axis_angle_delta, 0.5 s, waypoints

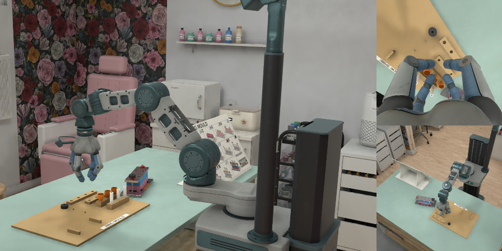R 683 85 969, 0 0 -100, 15 -99 0, 34, tips 0 -27 157, 26 0 157, 0 27 157, -26 0 157. Base. Camera -502 1385 1522, 49 -85 -20, -86 -50 3

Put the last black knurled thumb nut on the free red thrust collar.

position: 2.9 7.3 -2.6; rotation: 0.01 0.00 1.00 35.5; gripper: 3.4; thumb: 0.0 0.0 0.0; index: 0.0 0.0 0.0; middle: 0.0 -0.1 0.0; ring: 0.0 0.0 0.0
base: 0.0 0.0 0.0
